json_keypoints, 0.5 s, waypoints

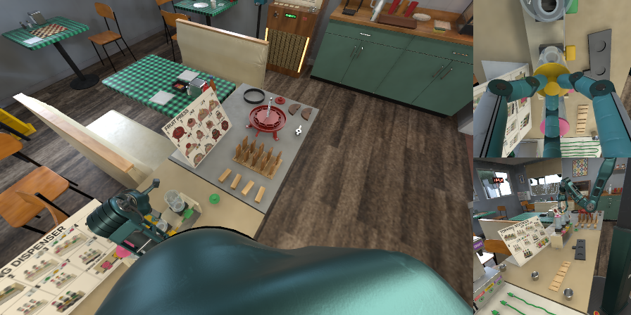R 392 166 293, 0 -1 -100, -100 0 0, 16, tips 0 -16 151, 14 8 151, -14 8 152. Base. Head -25 55. Camera 95 -31 923, 52 -24 -82, -42 -91 0
{"arm": {"points": [391.7, 166.7, 413.4, 409.8, 165.5, 293.4, 373.9, 165.6, 293.4], "thumb": [0.0, -16.0, 151.3], "index": [14.2, 8.2, 151.4], "middle": [-14.1, 8.1, 151.5]}, "base": [0.0, 0.0, 0.000], "head": [-0.438, 0.959]}

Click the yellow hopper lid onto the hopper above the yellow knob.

{"arm": {"points": [392.2, 166.7, 419.0, 402.8, 165.3, 299.0, 381.7, 165.3, 299.0], "thumb": [0.0, -4.0, 145.3], "index": [1.2, -4.8, 142.4], "middle": [-2.0, -0.9, 145.2]}}
